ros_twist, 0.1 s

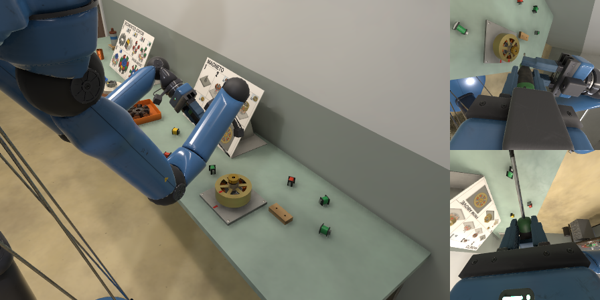R 560 -38 249, 9 57 -81, -99 -1 -12, 27. L 558 -11 267, 8 -78 -62, -9 -62 78, 30. Base. Camera -109 -683 836, 62 53 -59, 65 -76 1

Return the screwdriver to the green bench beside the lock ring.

right_twist: {linear: {x: 0.000, y: 0.000, z: 0.000}, angular: {x: 0.00, y: 0.00, z: 0.00}}
right_gripper: {position: 0.000}
left_twist: {linear: {x: 0.000, y: -0.004, z: 0.000}, angular: {x: 0.01, y: -0.01, z: 0.03}}
left_gripper: {position: 0.068}
cmd_vel: {linear: {x: 0.000, y: 0.000}, angular: {z: 0.00}}
